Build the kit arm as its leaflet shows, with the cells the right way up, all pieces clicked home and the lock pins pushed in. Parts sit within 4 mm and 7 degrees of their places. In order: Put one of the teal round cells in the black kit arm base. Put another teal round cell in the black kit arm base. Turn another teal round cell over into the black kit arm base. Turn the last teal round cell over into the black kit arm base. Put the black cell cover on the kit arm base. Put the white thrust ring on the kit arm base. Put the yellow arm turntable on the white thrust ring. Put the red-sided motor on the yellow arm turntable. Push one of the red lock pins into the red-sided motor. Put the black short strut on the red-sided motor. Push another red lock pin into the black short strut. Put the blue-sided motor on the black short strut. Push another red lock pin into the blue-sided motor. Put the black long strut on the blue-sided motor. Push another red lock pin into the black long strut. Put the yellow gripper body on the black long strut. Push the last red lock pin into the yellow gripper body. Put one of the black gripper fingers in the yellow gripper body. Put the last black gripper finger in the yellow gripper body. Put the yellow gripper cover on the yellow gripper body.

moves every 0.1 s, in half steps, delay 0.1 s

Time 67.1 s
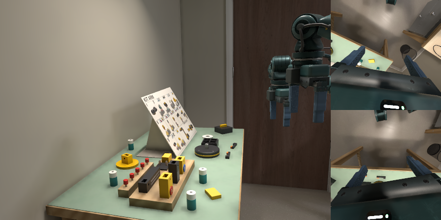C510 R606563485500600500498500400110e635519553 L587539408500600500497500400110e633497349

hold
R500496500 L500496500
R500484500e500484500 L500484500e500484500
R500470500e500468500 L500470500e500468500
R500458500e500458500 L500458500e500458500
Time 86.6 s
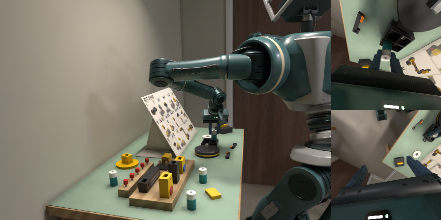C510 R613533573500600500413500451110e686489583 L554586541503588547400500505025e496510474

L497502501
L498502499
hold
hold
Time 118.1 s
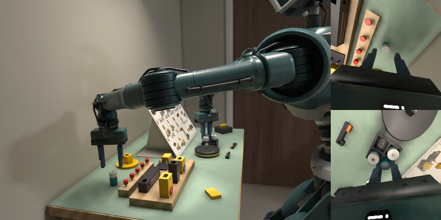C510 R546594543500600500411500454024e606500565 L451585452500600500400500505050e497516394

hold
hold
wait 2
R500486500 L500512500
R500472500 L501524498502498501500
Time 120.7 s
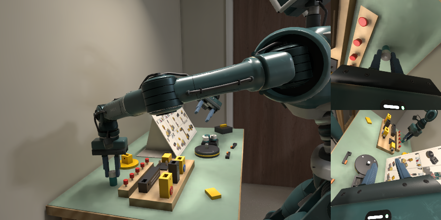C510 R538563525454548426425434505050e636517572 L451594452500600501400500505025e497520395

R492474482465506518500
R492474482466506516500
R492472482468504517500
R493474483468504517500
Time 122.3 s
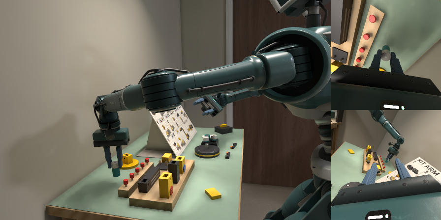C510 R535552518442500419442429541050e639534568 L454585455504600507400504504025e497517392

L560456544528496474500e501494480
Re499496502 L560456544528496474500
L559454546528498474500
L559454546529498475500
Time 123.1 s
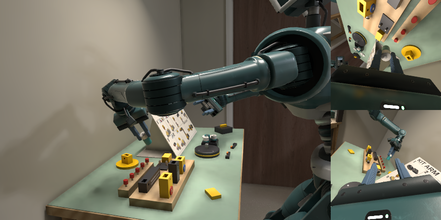C510 R535552518442500419442429541050e639534568 L480565474538581545408538508025e499518384

L561468547530496473500
L564472546530496473500
L562476545528496474500e506526497
L564478546528498474500e506526501
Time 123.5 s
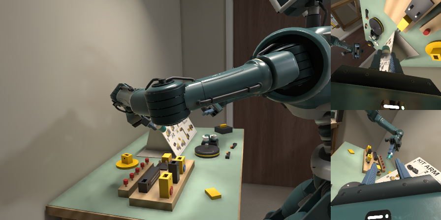C510 R535552518442500419442429541050e639534568 L493558484550560562417553515025e500523382

L565482548529498475500e507532504
L566488547528496474500
L564490546528496474500
L564490546527496476500
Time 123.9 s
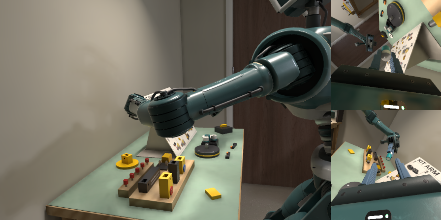C510 R535552518442500419442429541050e639534568 L507554494558536574427564526025e502530383

L564490546527496476500e528574520
L562490545527496476500e540588524
L550494534522498480500e540578524
L532496522516498488500e532554517
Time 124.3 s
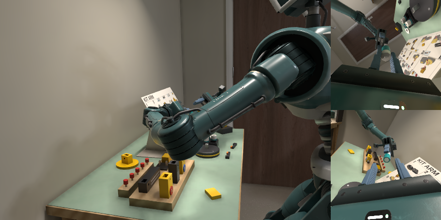C510 R535552518442500419442429541050e639534568 L521552504560509580439570538025e508545387

L517498511508498493500e518528509
Le505510503
hold
hold
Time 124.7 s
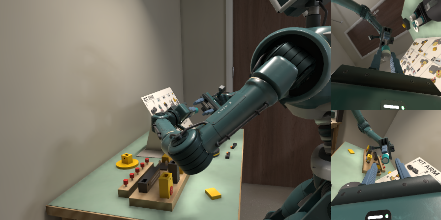C510 R535552518442500419442429541050e639534568 L526551507559499581443571542025e512553389

R496500495
R491502486
R484506475
R479506468
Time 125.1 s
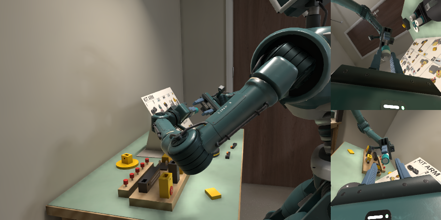C510 R534552517441500419442429541050e638534568 L526551507559499581443571542025e512553389

R477504467
R479502471
R485500478
R489500487
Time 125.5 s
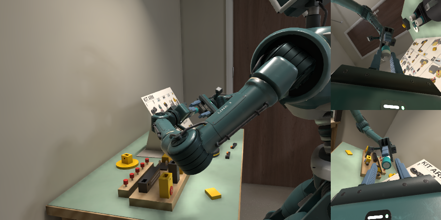C510 R529553510442500419442429541050e633537567 L525551507559499581443571542025e512553389

hold
hold
R500500500500500500460
R501500498500500500460
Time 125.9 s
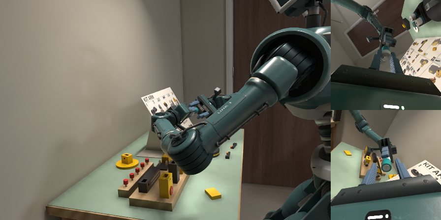C510 R528553508442500419442429541050e632537566 L525551507559499581443570542025e512553389

R501500498500500500460
R500500500500500500463
hold
hold
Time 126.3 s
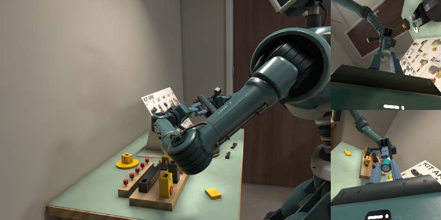C510 R528553508441500419443429541025e632537566 L526552507559500581443571542025e512553389

hold
hold
L500498500500500500525
hold
L500500500
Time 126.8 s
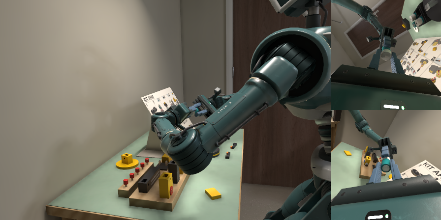C510 R528554508442500419442429541025e632538566 L525551507559500581443570542033e512552389

hold
hold
hold
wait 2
R509500512 L492500489
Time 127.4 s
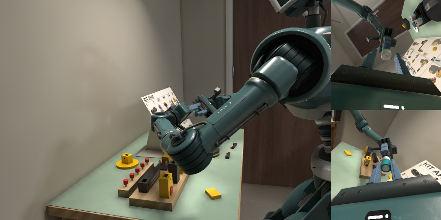C510 R528553508442500419442429541025e632537566 L525551507559500581443571542050e512552389

R519500524e520488506 L483500477
R527500535503500499500e527480510 L476502464497498501500
R529504538508500498500 L474504459494496503500
R527510530516496491500 L481506463486492506500
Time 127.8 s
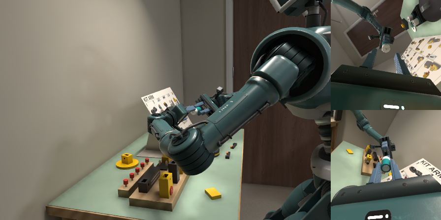C510 R532554514441502419442429540025e635535568 L522552501558501581442571540050e512551386

R522514519524494485500 L494510474477486508500
R517518511531494485500 L500514479472484510500
R516520509534494484500 L503516481470482509500
R515518510535494482500 L505516482469482511500
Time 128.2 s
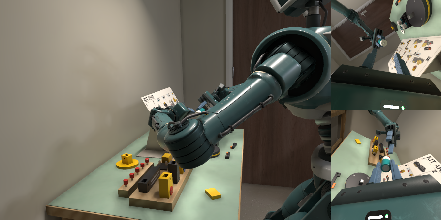C510 R537557518446523419434429524025e638527570 L520554495549519585434572521050e510543376

R513518509533496481500 L505516482468482512500
R513518509533494481500 L504516480468482512500
R515518510534494484500e486446506 L504516480469482511500
R515518510535494482500e486450504 L504516480469482511500
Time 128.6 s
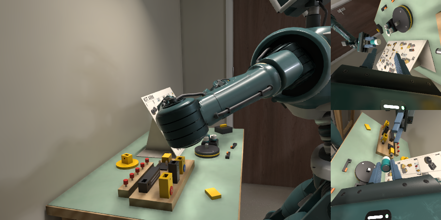C510 R540561520454550426424435504025e637517572 L522558491535543583427568495050e507531371

R517518511535494482500e483452502 L504516480469482511500
R517518511533494481500 L502516479467482510500e489470508
R514518512532494483500 L502516479467480510500
R514518512534494484500 L504516480469480511500
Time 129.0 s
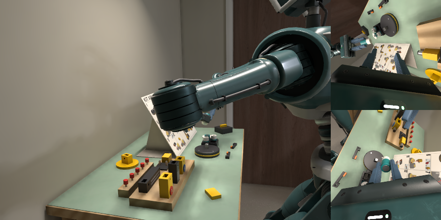C510 R543565523465572440417447485025e633506573 L522561487520564574424558470050e504522371

R516518513535494482500 L504518480469482511500
R516516513535494482500 L502516479469482511500
R516516513535494482500 L503516477469480511500
R515516515533494481500 L503516477469480511500
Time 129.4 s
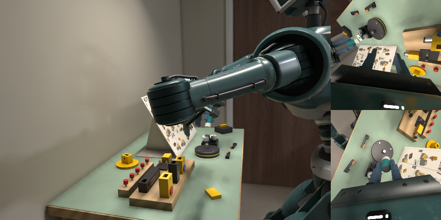C510 R546569526477589460412464469025e627498571 L523565482504580560426543448050e502521376

R515514515533494481500 L503516477468482512500
R513514514534494484500 L503518477468482512500
R516514513534494484500e457466479 L505516478469482511500
R516516513532494483500e456470476 L506514476469482511500e490490561
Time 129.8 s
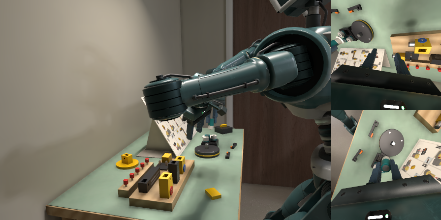C510 R550572529491598483410484458025e619491568 L524569477489592539432522430050e499520386

R511520513526496485500e457482479 L504514475469482511500
R507530508516498491500e466494484 L503510481476486507500
R504534502509498496500e479508493 L504508488484490505500
R503524499e489512499
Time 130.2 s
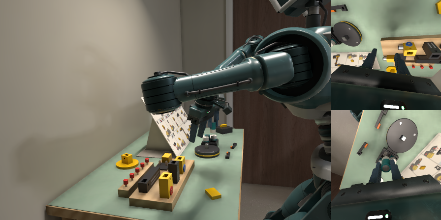C510 R552578531500600499411500454025e610487564 L525571473480596519441503420050e497519397

Re499506502 L501500498497500501500
R500500500
L500500500
R500500500
R500506500
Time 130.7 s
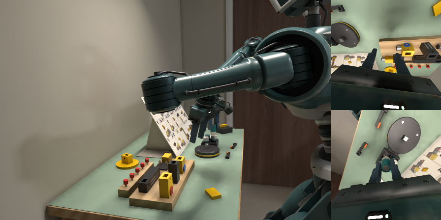C510 R552580531500600500411500454025e609488564 L525572472479596516441501419050e497519399

R500514500501500503500
R500526500
R500534500
R500530500
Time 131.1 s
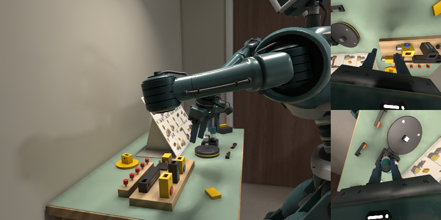C510 R552583531499600501411500454025e608490564 L525572472479596516441501419050e497519399

R499520502
R499512502e503522506
R500508500e507524508
Re504512505
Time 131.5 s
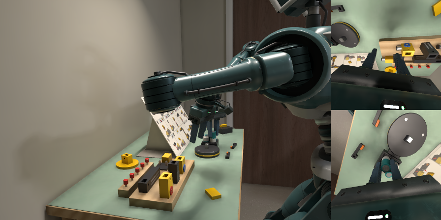C510 R552588531499600501411500454025e607494564 L525572472479596516441501419050e497519399

hold
hold
hold
R500506500
R500514500
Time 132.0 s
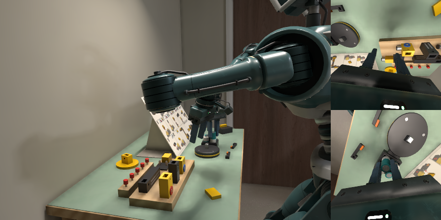C510 R552588531499600501411500454025e608496565 L525572472479596516441501419050e497519399

R500522500
R500526500
R500522500
R500514500
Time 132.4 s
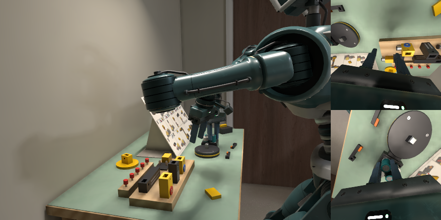C510 R552593531499600501411500454025e607498565 L525572472479596516441501419050e497519399

hold
hold
R500500500500500500510
R500500500500500500508
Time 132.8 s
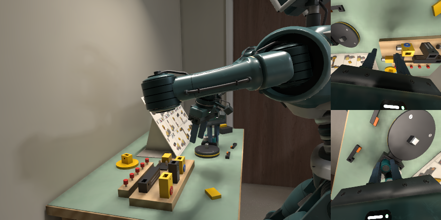C510 R552594531499600501411500454025e606499565 L525572472479596516441501419050e497519399

hold
hold
hold
hold
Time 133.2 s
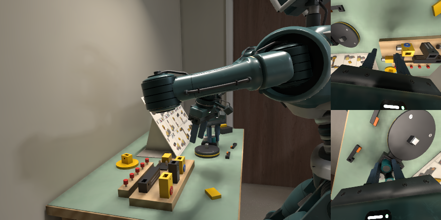C510 R552594531499600501411500454033e606499565 L525572472479596516441501419050e497519399

hold
hold
R500486500
R500472500
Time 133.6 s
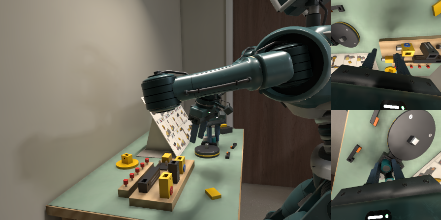C510 R552594531499600501411500454033e606499565 L525572472479596516441501419050e497519399

R503454504
R508446515500500500530
R518452546498502499500e547472514
R532466576e565480519
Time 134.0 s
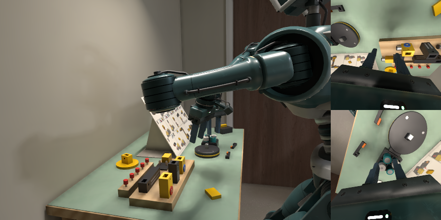C510 R553584534499600501411499454042e610495566 L525572472479596516441501419050e497519399

R538476593
R542480600
R542486600501502498500e575520517
R542488600
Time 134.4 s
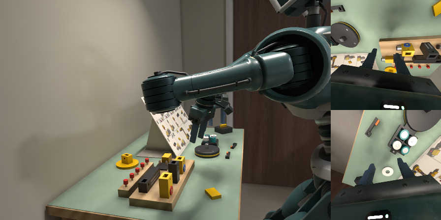C510 R561579554499600500411499455063e626492570 L525572472479596516441501419050e497519399

R542496600
R541500601500502500500
R544508601
R542512600
